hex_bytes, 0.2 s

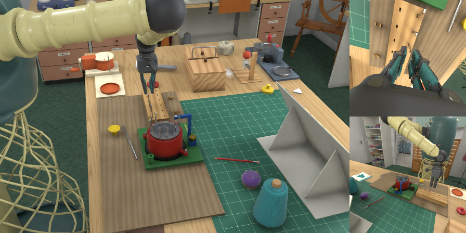R -111 786 1305, 0 100 0, -98 0 -21, 16. Base. Camera 919, 0 58 81, 100 0 0

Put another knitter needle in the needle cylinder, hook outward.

7FC80C86E800800800DB6800800800
